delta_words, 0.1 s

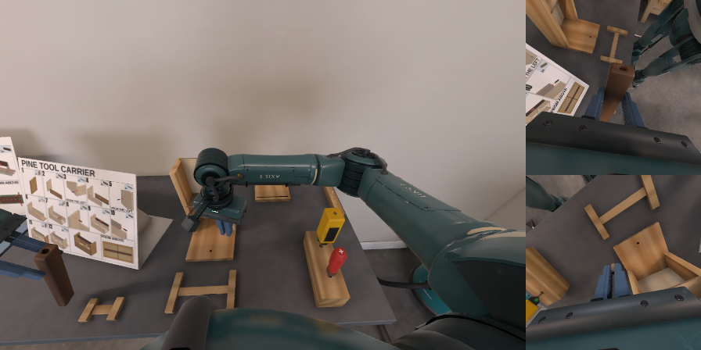R -97 429 282, 0 100 0, -97 0 26, 6. L -429 369 168, 58 81 3, 4 0 -100, 31. Base. Head -17 40. Camera 598, 0 64 76, 100 0 0

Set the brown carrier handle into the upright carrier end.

R left 34 down 26 away 3 ccw 7 close 6 L right 15 up 10 away 1 tipright 6 close 31 B500500500 E501500
